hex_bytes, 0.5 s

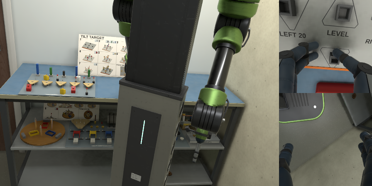R 396 751 1002, 7 98 19, 35 -20 91, 126, tips 0 -75 146, 12 74 147, -12 74 147. L 205 618 1630, 0 100 -1, 99 0 15, 26, tips 0 22 145, 12 -21 146, -12 -21 146. Base. Camera 1509, 5 42 91, 99 -12 0

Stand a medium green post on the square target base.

8008008008008008000008008008008008008008008008007ED7F582B800800800CA2800800800800800800800800800800800800
